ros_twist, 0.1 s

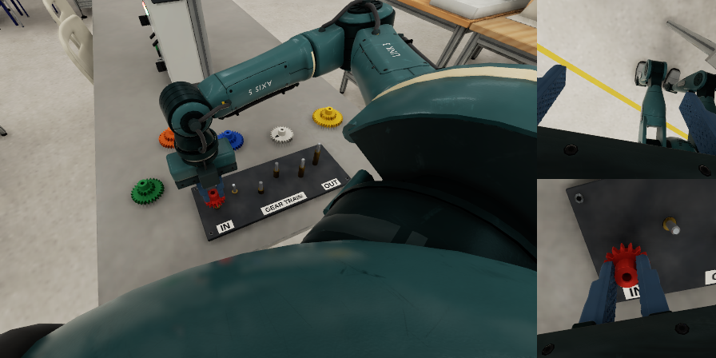R 363 -191 60, 0 0 -100, -39 -92 0, 20. L 376 347 339, 0 0 -100, 0 -100 0, 110. Base. Head -48 52. Camera 80 -56 475, 42 -46 -78, -74 -68 0

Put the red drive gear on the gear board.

right_twist: {linear: {x: 0.003, y: 0.004, z: -0.016}, angular: {x: 0.00, y: 0.00, z: 0.00}}
right_gripper: {position: 0.015}
left_twist: {linear: {x: 0.000, y: 0.000, z: 0.000}, angular: {x: 0.00, y: 0.00, z: 0.00}}
left_gripper: {position: 0.110}
cmd_vel: {linear: {x: 0.000, y: 0.000}, angular: {z: 0.00}}
head: {pan: 0.00, tilt: 0.00}
